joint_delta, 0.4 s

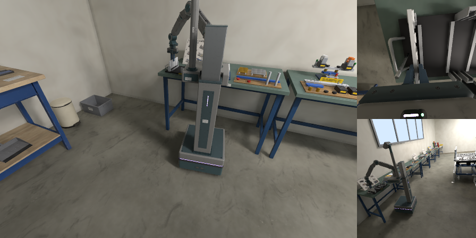R joints -47 48 5 90 -5 42 64, 423 441 113, 0 1 -100, -17 -99 -1, 11. Torso joints 613. Base. Camera -1305 -38 569, 80 19 -57, 23 -97 0

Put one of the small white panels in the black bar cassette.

R498509497502498489502489 B500500500
